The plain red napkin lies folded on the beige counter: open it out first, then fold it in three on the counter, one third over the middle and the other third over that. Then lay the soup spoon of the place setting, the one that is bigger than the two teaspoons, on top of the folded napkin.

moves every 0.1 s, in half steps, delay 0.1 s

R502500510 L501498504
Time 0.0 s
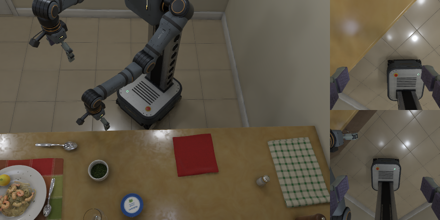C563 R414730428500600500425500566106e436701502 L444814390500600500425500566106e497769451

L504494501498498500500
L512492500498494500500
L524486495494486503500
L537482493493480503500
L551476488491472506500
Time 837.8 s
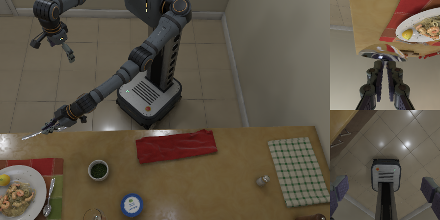C563 R414731428500600500425500566106e436702502 L399773361423557473534501406007e493748441

R502450508e498446498 L503448506e498432498
R502466508 L503462506
hold
hold
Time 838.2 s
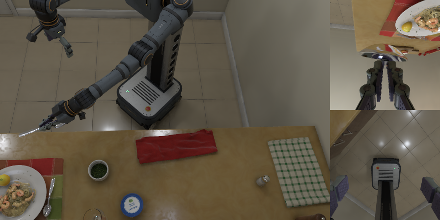C563 R414723428500600500425500566106e436694502 L399765361423557473534501406007e493739441

hold
hold
hold
L512498508
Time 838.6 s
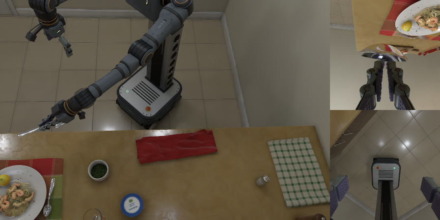C563 R414722428500600500425500566106e436693502 L399764361423557473534501406007e493738441

L526504507
L544514508500502500500
L563522508
L579530509500504500500
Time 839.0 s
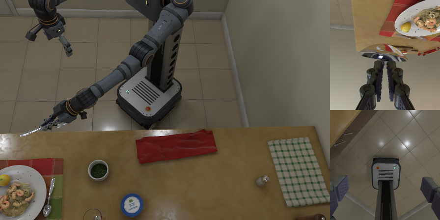C563 R413722428500600500425500566106e436693502 L401765361423557473534500406007e495743441

L593534508500504500500
L599536507500506500500
L603536507
L605536506500506500500
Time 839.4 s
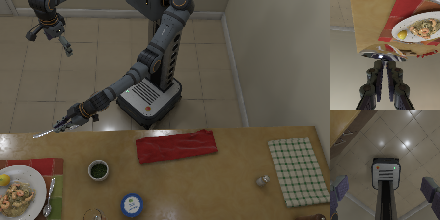C563 R414722428500600500425500566106e436693502 L414770361422557474532500405007e504755442

L605538506
L605538506500506500500
L605536506
L605534504500506500500
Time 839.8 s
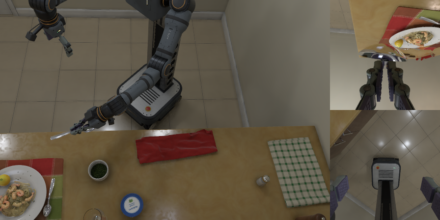C563 R414722428500600500425500566106e436693502 L429776362422557476530500405007e517764442

L605532506
L607532506500506500500
L607532506
L607532504500504500500
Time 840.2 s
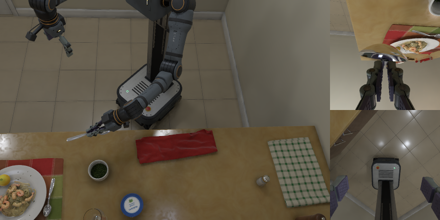C563 R414722428500600500425500566106e436693502 L445781362421557477528500404007e531769443

L606530502500504500500
L606530502500504500500
L606530502500504500500
L607530504500504500500
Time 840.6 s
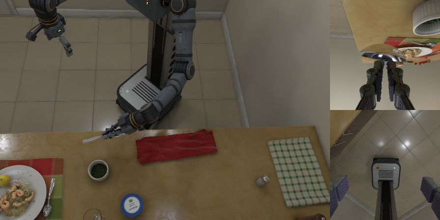C563 R414722428500600500425500566106e436693502 L461786362421557479526500403007e547770444

L607530504500504500500
L607528504500504500500
L607528504500504500500
L607526504500504500500
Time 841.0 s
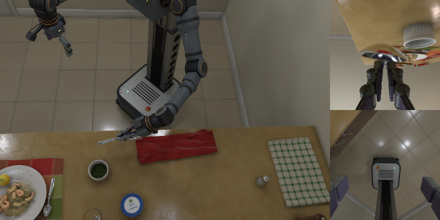C563 R414722428500600500425500566106e436693502 L477791362420557480524500403007e561766445

L607524504500504500500
L607522504500504500500
L607522506500506500500
L609520505
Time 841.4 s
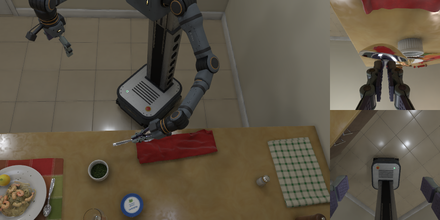C563 R414722428500600500425500566106e436693502 L493796362420557482522500402007e573760447

L609518507
L612516509
L612514511500504498500
L612512511
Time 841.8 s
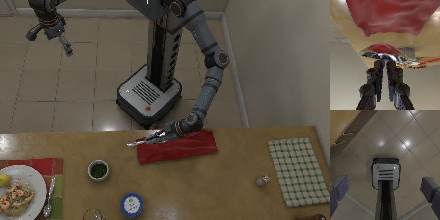C563 R414722428500600500425500566106e436693502 L509799362419557484520500402007e582753448

L611510513
L609512514500504500500
L605516514
L594520512
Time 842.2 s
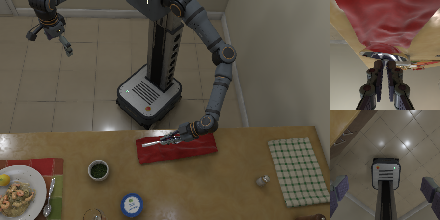C563 R414722428500600500425500566106e436693502 L526802363419557485519500402007e588745449

L580526513
L562528513
L545526512
L526518509
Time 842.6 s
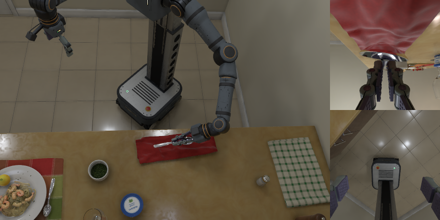C563 R414722428500600500425500566106e436693502 L539806364419557486518500402007e589745449

L514508508
hold
hold
hold
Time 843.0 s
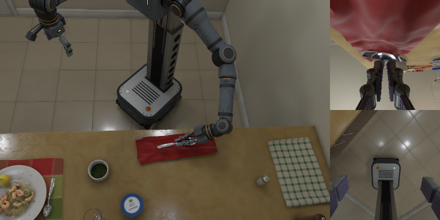C563 R414722428500600500425500566106e436693502 L543808365419557486518500402007e588747450

hold
hold
hold
L497494505
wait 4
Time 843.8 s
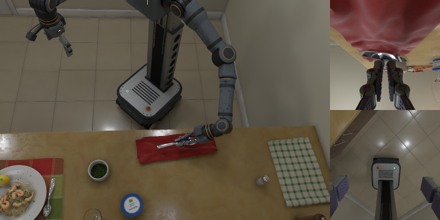C563 R414722428500600500425500566106e436693502 L543808365419557486518500402007e588747450

L499500506
L499504506
L499510506
L499514506
L501520506
